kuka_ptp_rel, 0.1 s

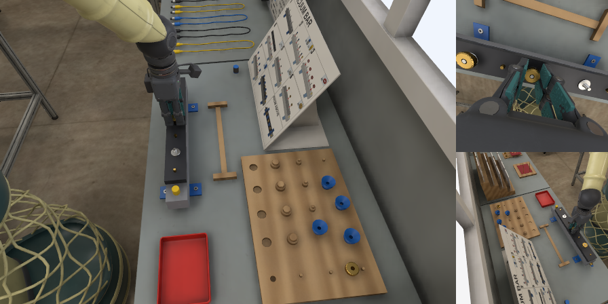R joints 149 8 16 116 -24 -38 60, 653 -137 101, 0 0 -100, -50 -87 0, 24. Torso joints 531. Camera 485 -692 668, 31 52 -80, 84 -54 -3

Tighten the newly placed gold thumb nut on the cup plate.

GRIP(37.5)
